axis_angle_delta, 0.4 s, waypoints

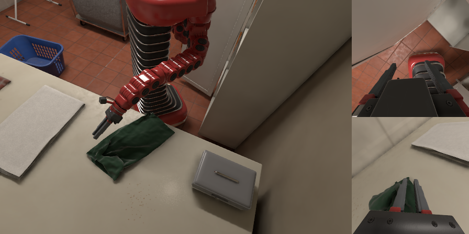R -555 -594 974, -79 -33 -52, -8 90 -43, 18. L 406 169 697, 0 0 -100, 0 -100 0, 80. Camera -451 -1032 1750, 29 45 -84, 92 -38 12

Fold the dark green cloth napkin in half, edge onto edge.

right position: 1.1 -0.3 0.2; rotation: 0.80 0.27 0.54 25.6
left position: 0.0 0.0 0.0; rotation: -0.80 0.59 0.11 0.1
